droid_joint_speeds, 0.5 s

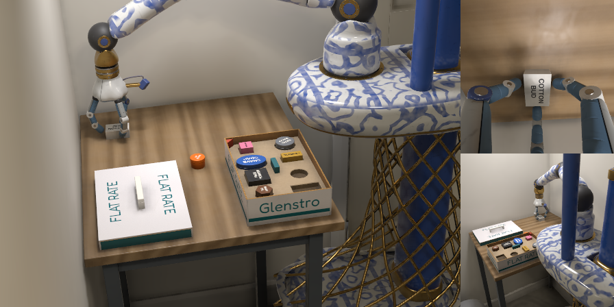R joints 29 75 35 54 -39 61 -53, 658 -147 26, 0 0 -100, 56 83 0, 59, tips 0 -38 146, 32 19 146, -32 18 147. Torso joints 593. Base. Camera 639 1690 959, -13 -86 -50, -98 18 -5

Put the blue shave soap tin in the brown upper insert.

[0.00, 0.00, 0.00, 0.00, 0.00, 0.00, 0.00, 0.70, 0.000, 0.012, 0.000, -0.011, -0.006, 0.000, 0.011, -0.006, 0.000, 0.000, 0.000, 0.000, 0.000]
